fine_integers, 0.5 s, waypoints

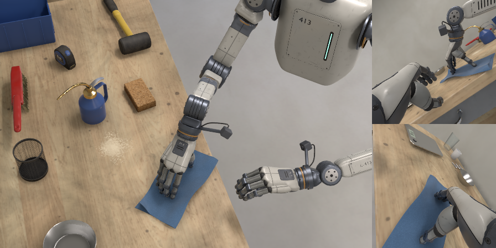R 530 -184 14, 3 -1 -100, 100 1 3, 96, tips 15 -13 123, 21 106 124, 4 106 126, -13 107 121, -28 101 104. L 504 5 60, 44 -57 -70, -42 56 -72, 44, tips 15 -17 125, 21 -76 125, 4 -76 125, -13 -77 122, -27 -79 109. Camera 1385 273 1436, -56 -29 -77, -47 88 1
53024,-18370,1446,21913,22061,195,9600,1534,-1307,12256,2122,10558,12427,383,10644,12579,-1252,10684,12149,-2770,10112,10399,50369,456,5970,-8519,25426,-10760,4401,1497,-1719,12464,2104,-7596,12511,399,-7644,12513,-1259,-7671,12159,-2743,-7888,10910

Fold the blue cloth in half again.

52839,-18491,1206,25625,17599,336,9551,1889,-945,12446,2117,10575,12440,379,10656,12522,-1219,10732,12193,-2846,10419,10166,47060,-1446,3500,-7670,25303,-11822,4404,1498,-1633,12421,2101,-7601,12508,463,-7695,12559,-1287,-7661,12184,-2734,-7894,10906
